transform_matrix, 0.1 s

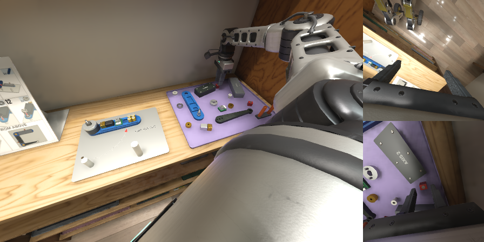R 413 -612 47, 0 1 -100, 85 -53 -1, 36. L 300 310 353, 0 0 -100, 0 100 0, 110. Base. Head -42 50. Camera 97 -52 434, 48 -43 -77, -67 -74 0
right matrix: 0.527 0.850 -0.003 0.413 0.850 -0.527 0.005 -0.612 0.003 -0.005 -1.000 0.047; gripper: 0.036
left matrix: -1.000 -0.001 0.000 0.300 -0.001 1.000 0.000 0.310 0.000 0.000 -1.000 0.353; gripper: 0.110
base: 0.000 0.000 0.000
head: -0.734 0.873

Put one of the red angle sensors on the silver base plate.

right matrix: 0.528 0.849 -0.001 0.414 0.849 -0.528 0.001 -0.612 0.000 -0.001 -1.000 0.046
head: -0.733 0.872
